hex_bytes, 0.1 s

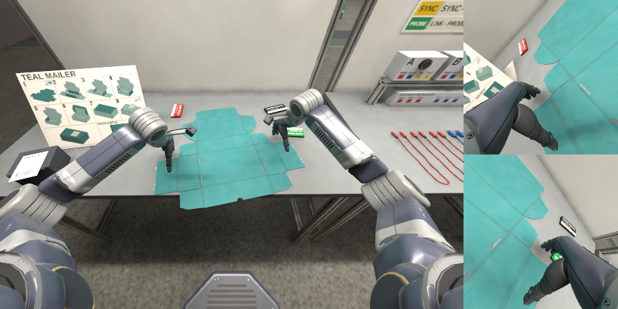R 203 490 507, 15 98 -11, -21 14 97, 96, tips 15 -12 123, 21 106 124, 4 106 125, -13 107 122, -28 104 102. L -232 490 411, -8 98 -16, 21 -14 -97, 96, tips 15 12 123, 21 -106 124, 4 -106 125, -13 -107 122, -28 -104 102. Base. Head 0 49. Camera 1399, 0 75 66, 100 0 0

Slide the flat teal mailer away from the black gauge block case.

81F80786D8008008000008008008008008008008008008008008008008008008008197F386C800800800000800800800800800800800800800800800800800800800800800800800800
